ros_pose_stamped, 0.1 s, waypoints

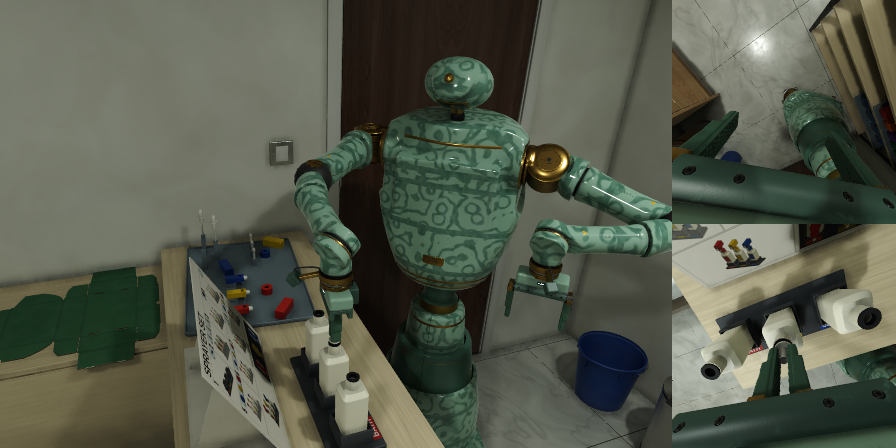R 590 -93 1037, 0 0 -100, -80 -60 0, 10. L 270 282 991, 0 0 -100, 0 -100 0, 110. Base. Camera 1371 265 1694, -82 -38 -42, -42 91 1
right_pose: {position: {x: 0.5899, y: -0.0933, z: 1.0372}, orientation: {x: -0.895, y: 0.445, z: -0.001, w: 0.001}}
right_gripper: {position: 0.0105}
left_pose: {position: {x: 0.2695, y: 0.2823, z: 0.9913}, orientation: {x: 1.000, y: 0.000, z: 0.000, w: 0.000}}
left_gripper: {position: 0.1100}
base: {forward: 0.0000, left: 0.0000, turn_left: 0.000}

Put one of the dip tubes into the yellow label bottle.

right_pose: {position: {x: 0.5915, y: -0.0931, z: 1.0336}, orientation: {x: -0.896, y: 0.445, z: -0.002, w: 0.003}}
right_gripper: {position: 0.0285}
left_pose: {position: {x: 0.2697, y: 0.2819, z: 0.9920}, orientation: {x: 1.000, y: 0.000, z: 0.000, w: 0.000}}
base: {forward: 0.0000, left: -0.0002, turn_left: 0.000}
